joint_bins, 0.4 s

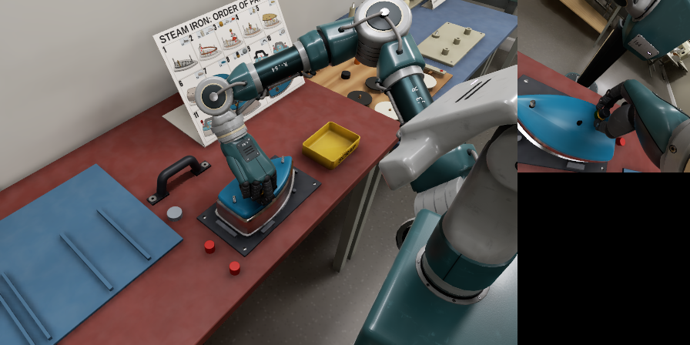R joints 123 39 -126 100 -34 90 61, 405 -129 92, -1 0 -100, -97 26 1, 18, tips 15 28 124, 24 59 126, 7 61 126, -10 40 66, -21 39 60. Torso joints 555. Base. Camera 113 308 707, 38 -57 -72, -83 -56 0

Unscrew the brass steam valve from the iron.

127 126 130 127 125 134 120 2 128 131 126 127 125 127 128 126 127 128 128 124 129 129 125 128 128 128 128
